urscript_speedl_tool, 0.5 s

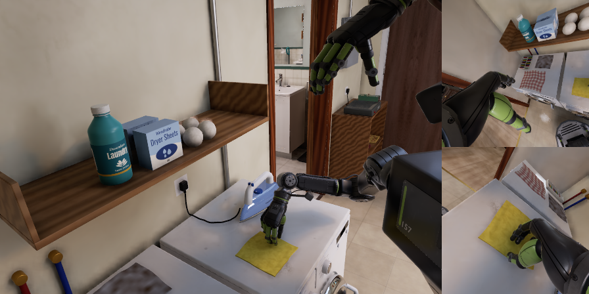R 149 772 928, -1 100 -1, -65 -1 -76, 26, tips 15 26 124, 24 67 126, 6 67 125, -10 40 66, -21 39 59. L 227 126 581, 0 100 0, 99 0 12, 96, tips 15 12 123, 21 -106 124, 4 -106 125, -13 -107 122, -28 -104 102. Camera 1644, -3 38 92, 100 8 0

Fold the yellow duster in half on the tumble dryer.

speedl(in_tool([0.000, 0.000, 0.008, 0.00, 0.00, 0.00]), a=5) # right
rq_move(187) # right
set_thumb([0.000, 0.000, 0.000]) # right
set_index([0.000, 0.000, 0.000]) # right
set_middle([0.000, 0.000, 0.000]) # right
set_ring([0.000, 0.000, 0.000]) # right
set_little([0.000, 0.000, 0.000]) # right
speedl(in_tool([0.000, 0.000, 0.000, 0.00, 0.00, 0.00]), a=5) # left
rq_move(0) # left
set_thumb([0.000, 0.000, 0.000]) # left
set_index([0.000, 0.000, 0.000]) # left
set_middle([0.000, 0.000, 0.000]) # left
set_ring([0.000, 0.000, 0.000]) # left
set_little([0.000, 0.000, 0.000]) # left
